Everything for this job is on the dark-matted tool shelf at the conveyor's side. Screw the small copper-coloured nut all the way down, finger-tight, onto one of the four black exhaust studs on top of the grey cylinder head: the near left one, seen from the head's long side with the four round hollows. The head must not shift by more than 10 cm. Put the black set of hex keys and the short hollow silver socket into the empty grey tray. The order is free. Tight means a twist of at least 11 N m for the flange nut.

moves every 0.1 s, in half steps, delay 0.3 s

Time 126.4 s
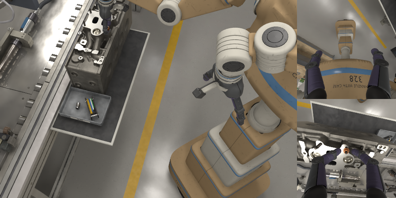C563 R463751463494600501511502401027t500478646i500521646e526704447 L553676340516598509449500586126t500575646i500426647e609604317

R506494499508380497500
R506494499506380497500
R508494499506380497500
R508494499504408499500
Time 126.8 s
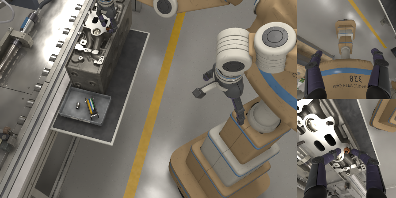C563 R463752463494600502584506446027t500478646i500521646e523697451 L553676340516598509449500586126t500575646i500426647e609604317

R508494499500456500500
hold
R508494497500500500500
hold
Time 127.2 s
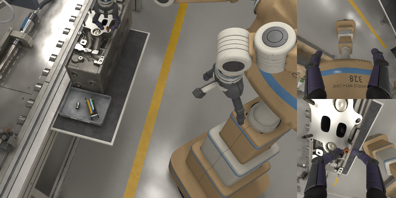C563 R463752464495600502600505507027t500478646i500521646e522692456 L553676340516598509449500586126t500575646i500426647e609604317

hold
hold
Rt500505500i500496500
hold
Rt500505500i500495500
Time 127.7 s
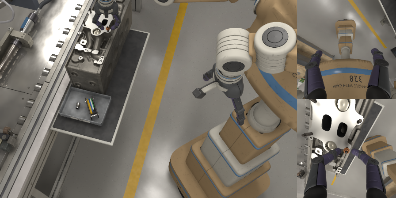C563 R463751464495600501600505508027t500478646i500521646e522691456 L553676340516598509449500586126t500575646i500426647e609604317

Rt500505500i500495500
Rt500505500i500495500
Rt500505500i500495500
Rt500505500i500495500
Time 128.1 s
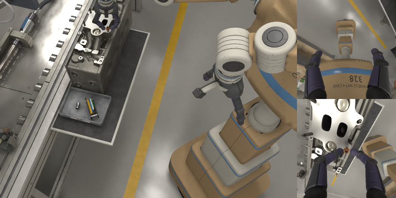C563 R463751464495600501600505508017t500483646i500517646e522691456 L553676340516598509449500586126t500575646i500426647e609604317

Rt500503499i500496499
Rt500506497i500490496
Rt500510495i500484492
R506496497500508500500
R506494497498550500500t500511495i500485493e504518487
R506494497494594503500i500485494e510538470
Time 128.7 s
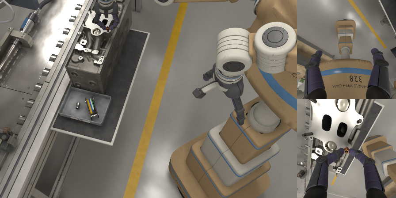C563 R463751463495600501600505508008t500487646i500512646e522691456 L553676340516598509449500586126t500575646i500426647e609604317

R506496499494618503500
R508496499494622503500
R508496499494620503500
R506496499494620503500
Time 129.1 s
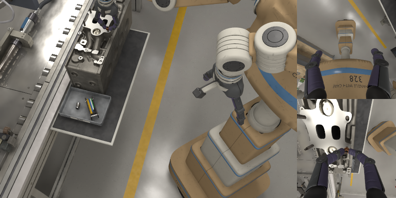C563 R463751463495600501588505452007t500488646i500512646e523697451 L553676340516598509449500586126t500575646i500426647e609604317

R506496499494620501500
R506494499494620501500
R506494497494618503500
R506496497496618503500
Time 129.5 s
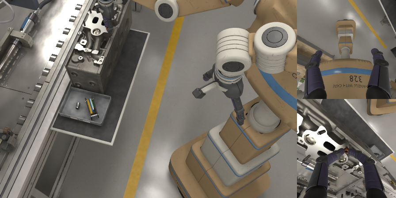C563 R463751463494600501527502404007t500488646i500511646e525702447 L553676340516598509449500586126t500575646i500426647e609604317

R506496497494616501500
R506496499494618501500
R506496499494620503500
R506496499494622503500
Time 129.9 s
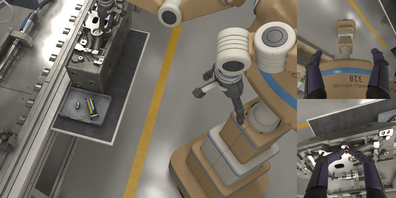C563 R463751462495600501433497426007t500488646i500512646e529707445 L553676340516598509449500586126t500575646i500426647e610604317

R506496499494618501500
R506496499494618501500
R504496499494618503500
R504496497494618503500
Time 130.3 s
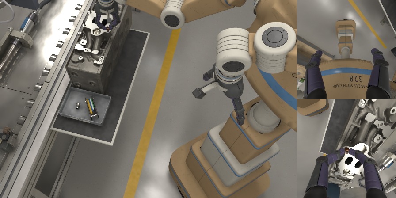C563 R462751462495600501400495506007t500489645i500512646e530709446 L553676340516598509449500586126t500575646i500426647e610604317

R504496497494620501500
R504496499494618501500
R504496499494620501500
R504496499494620501500
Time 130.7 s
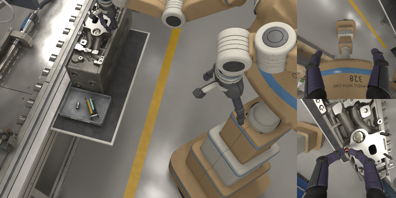C563 R462751463495600501442496582007t500489645i500512646e530709447 L553676340516598509449500586126t500575646i500426647e610604317

R504496499494622501500
R504496499494618501500
R506496499494618503500
R506496499494618503500
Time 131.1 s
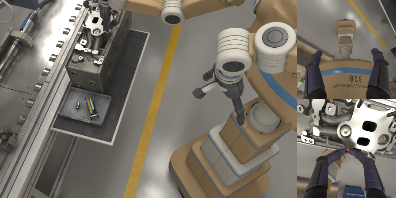C563 R462751463495600501529500596007t500489645i500512646e528706448 L553676340516598509449500586126t500575646i500426647e609604317

R506496499494620501500
R506496497494618501500
R506496497494620501500
R506496499494620501500e477468479
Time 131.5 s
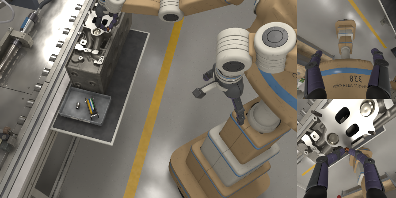C563 R463752464494600501593505538007t500488645i500512646e525702447 L553676340516598509449500586126t500575646i500426647e609604317

R506496499494620501500
R506496497494610501500
R506496497496568501500
R506496497498526500500
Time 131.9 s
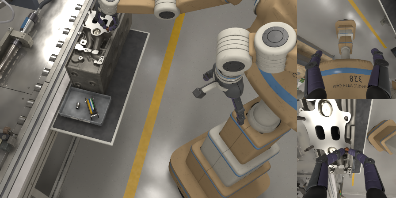C563 R463752463494600501587506451007t500488645i500511646e521696444 L553676340516598509449500586126t500575646i500426647e609604317

hold
hold
Rt500508497i500489496
Rt500503499i500496499
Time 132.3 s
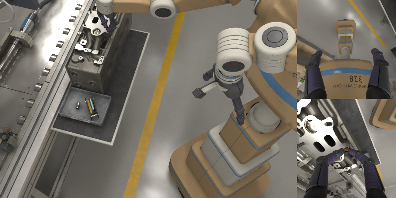C563 R463752463494600501567504426007t500488646i500511646e519693442 L553676340516598509449500586126t500575646i500426647e609604317

Rt500499500i500501500
Rt500497500i500503500
Rt500495500i500505500
Rt500492500i500509500
hold
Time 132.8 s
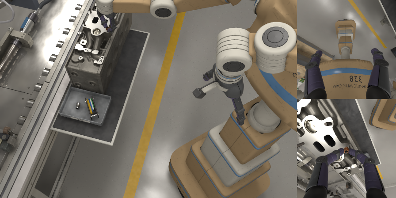C563 R463752463495600501567504426011t500486646i500513646e519693442 L553676340516598509449500586126t500575646i500426647e609604317

Rt500496500
R508494499502492500500i500502501
R508494499504450499500
R506494499506406499500e519530518
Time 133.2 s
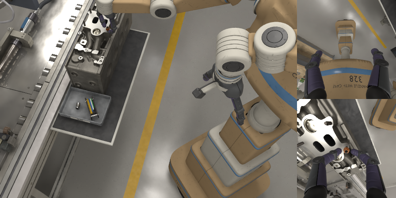C563 R463752463494600501568504426025t500479646i500520646e519693442 L553676340516598509449500586126t500575646i500426647e609604317

R508494501506386499500
R508494501506380499500
R506494499504382499500
R506496497506380499500
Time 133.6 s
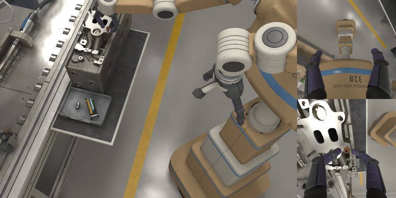C563 R463752463495600502594505466027t500478646i500521647e521696444 L553676340516598509449500586126t500575646i500426647e609604317

R506496497506382499500
R506496499506380499500
R506496499506382499500
R504496499506380499500
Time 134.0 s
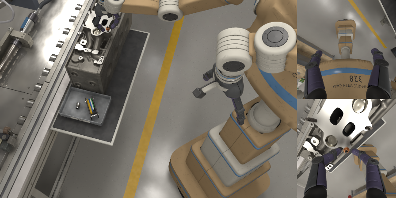C563 R463752463495600502585503553027t500478646i500521647e526703448 L553676340516598509449500586126t500575646i500426647e609604317

R504496499504380499500
R504496499504380499500
R504496499506380499500
R504496499506382499500
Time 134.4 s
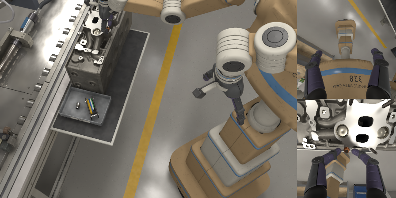C563 R462751463495600501501499600027t500478646i500521647e529707448 L553676340516598509449500586126t500575646i500426647e609604317

R504498499506380499500
R504496499506380499500
R504496499506380499500
R504496497506382499500
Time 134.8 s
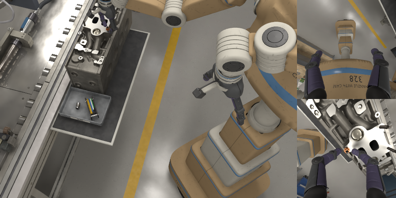C563 R462752463495600502423495563027t500478646i500521647e531709447 L553676340516598509449500586126t500575646i500426647e609604317

R504496497506382499500
R504496499506380497500
R504496499506380497500
R504496499506380499500
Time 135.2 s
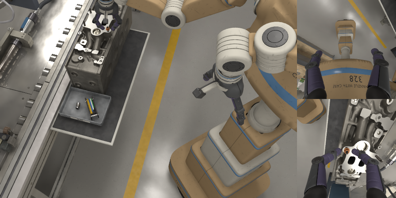C563 R463752462494600502402495479027t500478646i500521647e530709446 L553676340516598509449500586126t500575646i500426647e609604317

R504496499506382499500
R504496499506382499500
R504496499506378499500
R506496497508380499500
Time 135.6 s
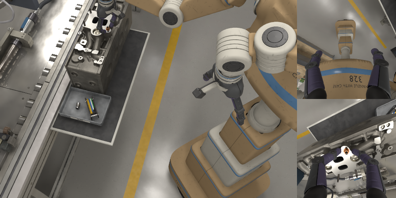C563 R463752462495600501455499411027t500478646i500521647e528707446 L553676340516598509449500586126t500575646i500426647e609604317

R506494497508380499500
R504494499506380497500
R504494499506382497500
R506496499506380499500
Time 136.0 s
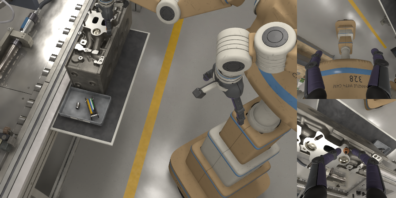C563 R463752463494600502543504410027t500478646i500521647e526703447 L553676340516598509449500586126t500575646i500426647e609604317

R508496499506380499500
R506494499506388497500
R508494499504430497500
R508494499500476500500
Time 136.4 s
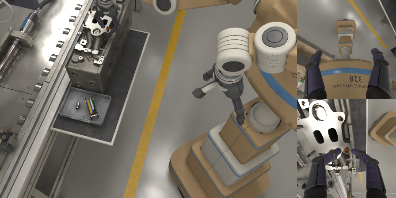C563 R463752463494600502597506477027t500478646i500521647e523696453 L553676340516598509449500586126t500575646i500426647e609604317

hold
hold
Rt500505500i500494500
hold
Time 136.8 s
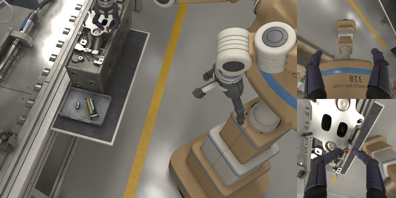C563 R463752463495600501600505508027t500478646i500521647e522692455 L553676340516598509449500586126t500575646i500426647e609604317

R508494499500500500500t500505500i500494500
Rt500505500i500494500
Rt500505500i500494500
Rt500505500i500494500
R506496497t500501500i500497499
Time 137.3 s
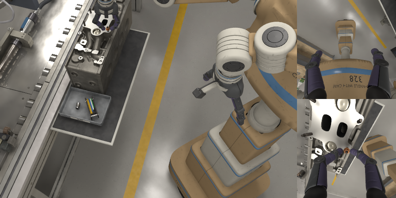C563 R463752463495600501600505508016t500483646i500516647e522692456 L553676340516598509449500586126t500575646i500426647e609604317

Rt500504498i500491496
Rt500508496i500485493
Rt500510495i500482491
R506496497500508500500i500483492
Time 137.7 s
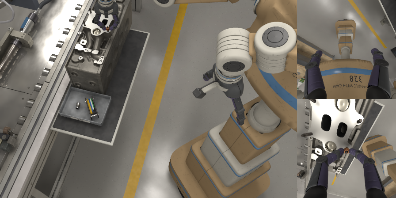C563 R463752463495600501600505508012t500486647i500514648e522692456 L553676340516598509449500586126t500575646i500426647e609604317

R506496497498550502500t500510496i500483493
R506496497494594503500i500484494
R506496497492616503500
R506496497494622501500e512536472
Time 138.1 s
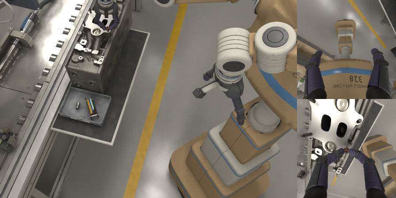C563 R463752463495600501600505501008t500487645i500511646e522693455 L553676340516598509449500586126t500575646i500426647e609604317

R506496497494622501500
R506496499494620503500
R506496499494622503500
R506496499494620503500
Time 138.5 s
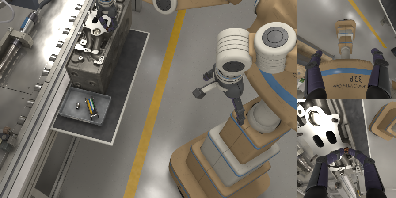C563 R463752463495600501567504426007t500487646i500511646e524700449 L553676340516598509449500586126t500575646i500426647e609604317

R506496499494620501500
R506496499494620501500
R506496497496620503500
R508496497496618503500
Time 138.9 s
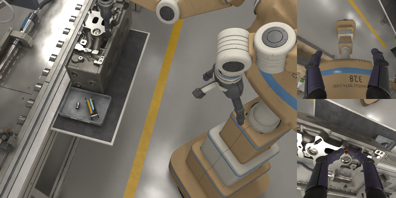C563 R463752463494600501483500401007t500487646i500511646e528706446 L553676340516598509449500586126t500575646i500426647e609604317

R508496499494618501500
R506496499492620501500
R506496499494620503500
R506496499494620503500
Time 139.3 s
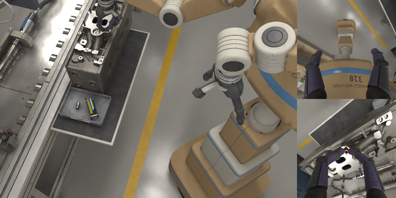C563 R463752462495600502412496452007t500488646i500511647e530709445 L553676340516598509449500586126t500575646i500426647e610604317

R506496499494620501500
R506496499494618501500
R506496499494618501500
R506496499494618501500
